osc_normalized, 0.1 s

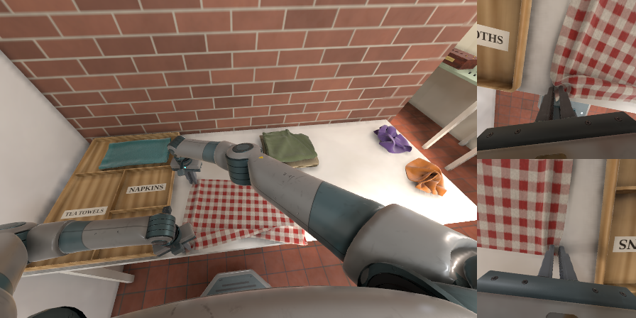R 628 170 813, -1 -2 -100, 17 99 -2, 13. L 312 185 814, 1 -3 -100, 36 -93 3, 13. Base. Head -7 51. Camera 128 -6 1577, 63 -7 -77, -11 -99 0

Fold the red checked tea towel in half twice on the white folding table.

[-0.007, 0.000, 0.001, 0.008, -0.001, -0.012, 0.88, -0.003, -0.002, 0.001, -0.007, -0.004, 0.001, 0.89, 0.000, 0.000, 0.000, 0.000, 0.000]
